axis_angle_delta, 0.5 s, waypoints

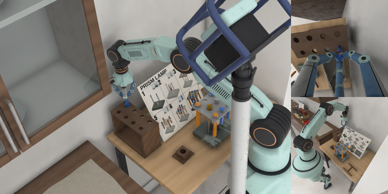R 624 208 989, 0 0 -100, 86 -52 0, 19, tips 0 -18 146, 16 10 146, -14 8 146. Base. Camera -539 819 2231, 61 -38 -70, -59 -80 -9

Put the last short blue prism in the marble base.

position: 0.0 0.0 5.8; rotation: -0.35 0.93 -0.12 0.2; gripper: 0.4; thumb: 0.0 1.2 -0.6; index: -1.5 -1.0 -0.9; middle: 1.4 -0.8 -0.8
base: 0.0 0.0 0.0
